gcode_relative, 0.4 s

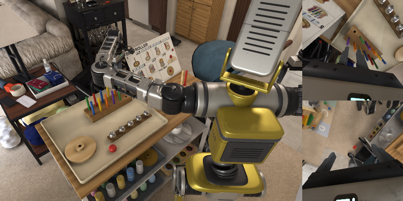R 298 -358 294, 0 0 -100, 0 100 0, 110. L 464 493 218, 0 0 -100, -96 29 0, 24. Base. Camera -483 281 858, 74 2 -67, 3 -100 0

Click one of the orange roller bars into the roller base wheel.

T2 G91 G1 X-7.8 Y30.8 Z-52.7 A0.2 B0.0 C0.9 S23.5
